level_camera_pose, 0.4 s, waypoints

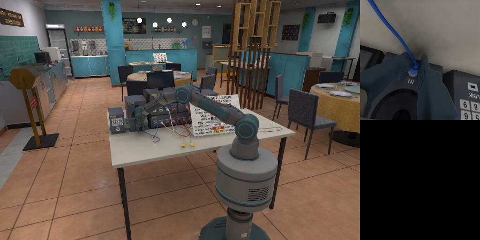R -329 684 1572, -21 77 61, -95 0 -32, 13. Base. Camera 1511, 0 36 93, 100 1 0
R418671643479577561405500468013 B500500500

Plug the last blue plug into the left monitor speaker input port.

R417671644479577561405500468000 B500499500
